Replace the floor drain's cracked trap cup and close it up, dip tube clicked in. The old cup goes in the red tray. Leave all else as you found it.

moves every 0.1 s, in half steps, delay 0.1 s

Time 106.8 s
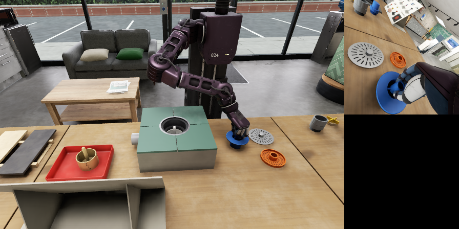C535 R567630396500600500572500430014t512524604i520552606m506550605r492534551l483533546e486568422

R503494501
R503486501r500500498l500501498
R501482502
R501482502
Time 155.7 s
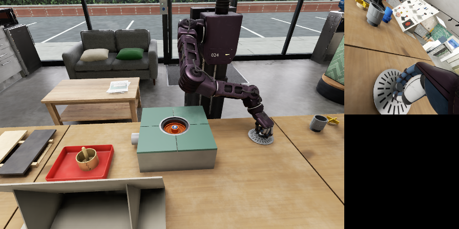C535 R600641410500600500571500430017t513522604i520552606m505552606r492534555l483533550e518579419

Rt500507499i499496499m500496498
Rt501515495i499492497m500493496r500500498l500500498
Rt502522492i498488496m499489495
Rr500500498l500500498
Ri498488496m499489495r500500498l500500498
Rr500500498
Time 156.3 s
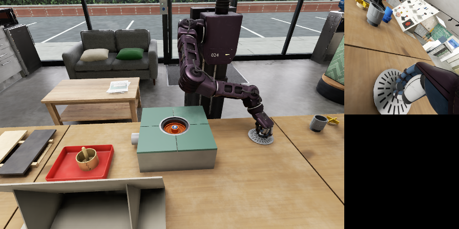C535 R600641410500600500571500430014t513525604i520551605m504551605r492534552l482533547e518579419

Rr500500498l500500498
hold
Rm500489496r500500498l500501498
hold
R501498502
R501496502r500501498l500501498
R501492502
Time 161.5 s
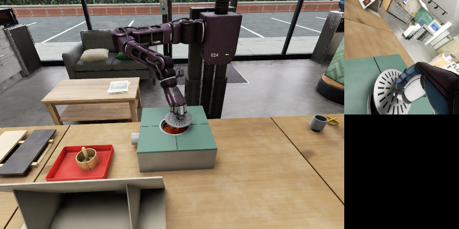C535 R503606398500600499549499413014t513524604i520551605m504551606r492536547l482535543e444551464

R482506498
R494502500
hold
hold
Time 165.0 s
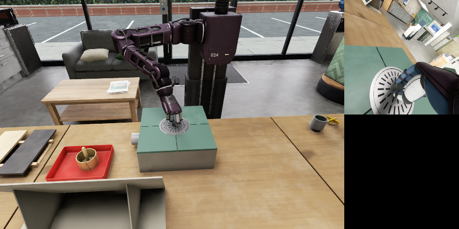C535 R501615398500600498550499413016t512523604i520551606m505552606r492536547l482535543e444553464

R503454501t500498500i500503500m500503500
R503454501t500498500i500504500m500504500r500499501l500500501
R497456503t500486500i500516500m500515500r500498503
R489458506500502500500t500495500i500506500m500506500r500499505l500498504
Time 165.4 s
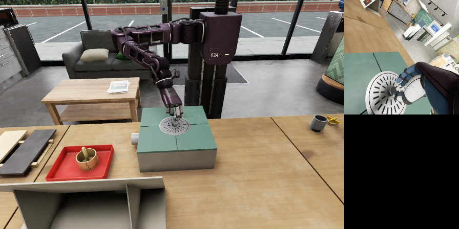C535 R501605398500600498550498413026t512519604i520557606m504558606r492535548l482535543e444551466

R483460511t501486500i500515499m501514499r500499504l500499503
R482460509501502502500t501497500i500503499m501503499l501499505
R482460509501504502500t500486500i500514500m501514500r500500502
R484460508t500498500i500503500m500504500l501499502
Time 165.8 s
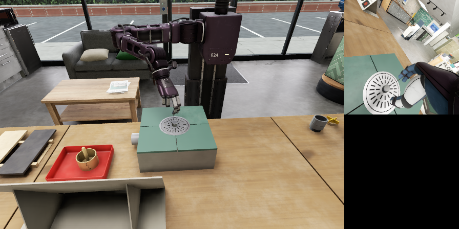C535 R497596400500600498548499413048t513509605i520569605m505569605r492534553l482533548e442549471

R482462509502502499500t500487500i500514500m500514500r500500502l500500501
R482462509502502499500t500495500i500506500m500506500l500500501
R482462509502504499500t500488499i499510500m500512500r500500502l500500501
R484460508t500494500i499506500m500507500
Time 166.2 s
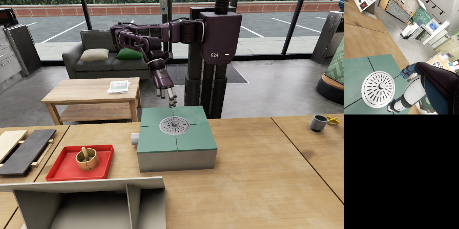C535 R493589401500600499547499412068t512499605i520580606m505580606r492534554l482533550e442548474

R484458508500502500500t500491498i499506499m500509499
R486460507500502500500i500505499
R491474505m500503500
Rt500499500
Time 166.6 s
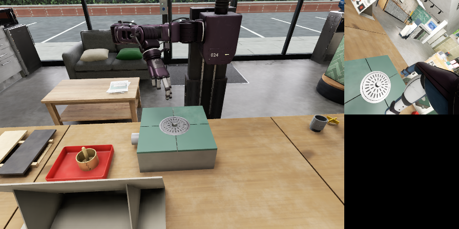C535 R490580403500600499546499411081t512490603i520587605m505589605r492534555l482533550e441548478

hold
hold
hold
hold
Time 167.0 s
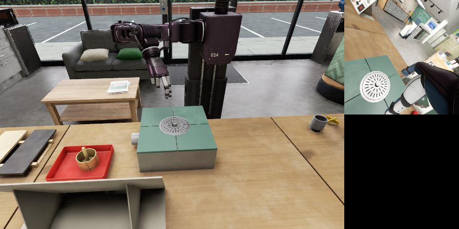C535 R490580403500600499546499411081t512489603i520588605m505589605r492534555l482533550e441548478

hold
hold
hold
hold
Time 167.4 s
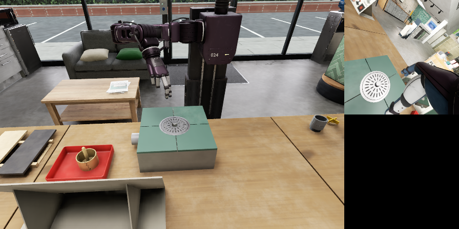C535 R490580403500600499546499411081t512489603i520588605m506589605r492534555l482533550e441548477

done
